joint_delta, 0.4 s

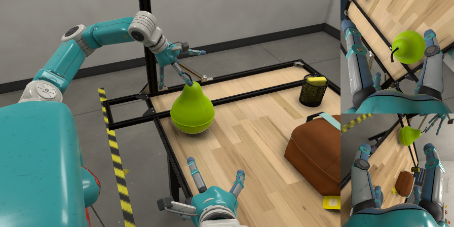R joints 46 36 1 133 87 -93 64, 386 -126 274, 25 81 -53, 91 -2 40, 126, tips 0 -73 123, 72 0 123, 0 72 123, -72 0 123. L joints 60 84 -29 118 -101 85 -44, 500 364 254, 56 -2 -83, -4 -100 0, 126, tips 0 73 123, 92 0 112, 0 -73 123, -92 0 112. Torso joints 329. Camera 224 -462 780, 20 75 -63, 95 -30 -5

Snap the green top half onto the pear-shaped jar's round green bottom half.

L517559551539582533514500t500500500i503500497m500500500r497500497
